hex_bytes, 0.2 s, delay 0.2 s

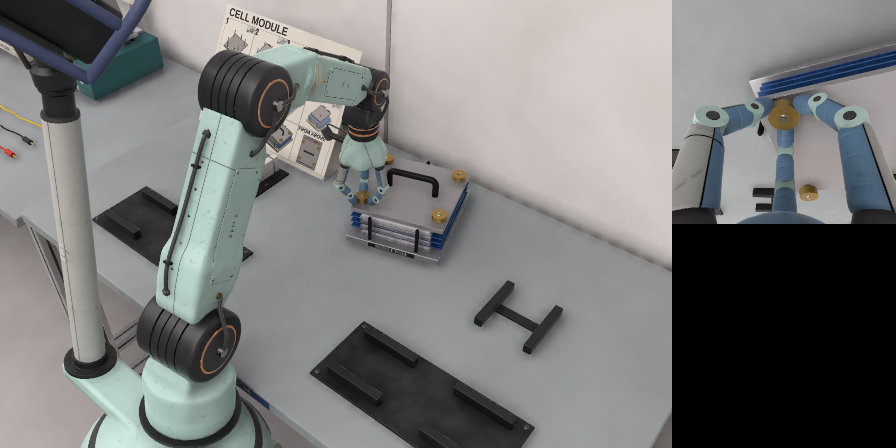R 34 898 1103, 0 100 0, 93 0 37, 24, tips 0 -20 147, 18 8 147, -16 11 147. Base. Camera 991, -2 66 75, 100 2 0

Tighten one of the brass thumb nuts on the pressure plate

800800800800800800D2C80076683D8E384386575D88B84F800800800
